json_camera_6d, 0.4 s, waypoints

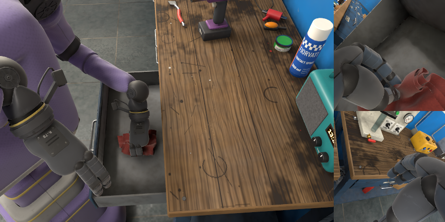R -152 103 515, 0 59 81, 75 54 -39, 83, tips 17 -11 104, 26 92 107, 7 92 107. L -98 131 944, 2 66 75, -6 -75 66, 0, tips 16 -32 105, 26 -45 106, 7 -45 106. Camera 1585, -1 -59 -81
{"right": {"position": [-0.152, 0.103, 0.515], "rotation": [0.663, -0.608, 0.438, 0.749, 0.535, -0.391], "gripper": 0.083, "thumb": [0.017, -0.011, 0.104], "index": [0.026, 0.092, 0.107], "middle": [0.007, 0.092, 0.107]}, "left": {"position": [-0.098, 0.131, 0.944], "rotation": [-0.998, 0.059, -0.024, -0.060, -0.749, 0.659], "gripper": 0.000, "thumb": [0.016, -0.032, 0.105], "index": [0.026, -0.045, 0.106], "middle": [0.007, -0.045, 0.106]}}

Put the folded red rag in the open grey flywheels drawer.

{"right": {"position": [-0.152, 0.103, 0.515], "rotation": [0.663, -0.608, 0.437, 0.749, 0.535, -0.391], "gripper": 0.083, "thumb": [0.017, -0.011, 0.104], "index": [0.026, 0.092, 0.107], "middle": [0.007, 0.092, 0.107]}, "left": {"position": [-0.098, 0.133, 0.949], "rotation": [-0.998, 0.057, -0.027, -0.062, -0.788, 0.613], "gripper": 0.000, "thumb": [0.022, -0.066, 0.086], "index": [0.026, -0.022, 0.091], "middle": [0.007, -0.032, 0.099]}}
